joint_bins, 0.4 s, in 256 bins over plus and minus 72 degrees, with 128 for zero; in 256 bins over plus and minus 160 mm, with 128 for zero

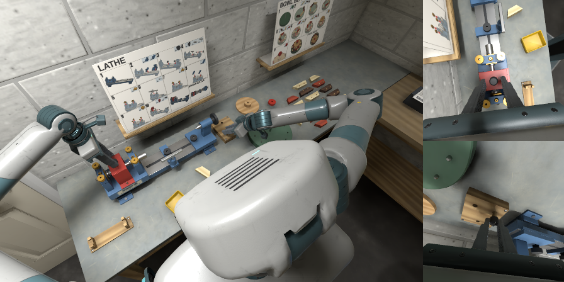R joints 56 76 -89 123 -150 39 55, 558 -373 62, 61 20 -76, -31 95 0, 20. L joints 83 40 -79 106 92 -87 -24, 590 147 223, 0 -21 -98, -100 0 0, 40. Torso joints 804. Base. Camera 49 83 926, 47 -34 -82, -57 -82 1

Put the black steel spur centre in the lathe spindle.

129 129 129 130 131 129 127 0 129 128 129 128 129 127 129 80 128 128 128 128
